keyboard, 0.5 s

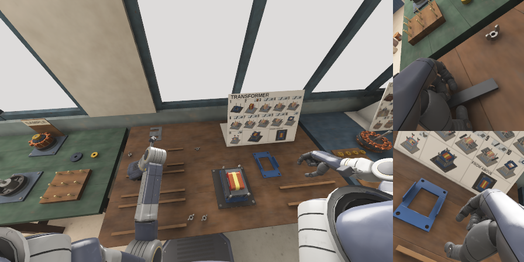R 467 538 248, -19 98 -1, -9 -1 100, 24, tips 15 20 124, 15 74 125, 6 44 74, -10 41 66, -21 39 59. L -279 646 278, -3 99 10, 100 2 9, 17, tips 17 -25 106, 17 -69 108, 6 -44 73, -10 -40 63, -22 -40 58. Base. Camera 1455, 0 76 65, 100 0 0

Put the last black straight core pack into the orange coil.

L> r9 s2 ring 0 0 3 little -1 1 2
